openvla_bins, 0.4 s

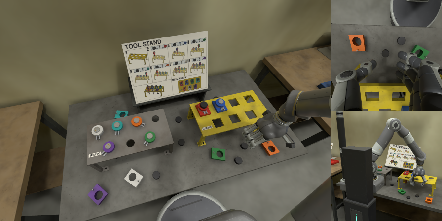R 437 133 737, -2 55 83, -97 19 -15, 54, tips 0 -40 176, 30 37 178, 0 37 178, -30 37 178. Base. Camera 839, 0 -54 -84

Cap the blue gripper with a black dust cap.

127 154 179 128 128 128 90 128 128 128 128 128 128 128 128 128 128 128 128 128 128 128
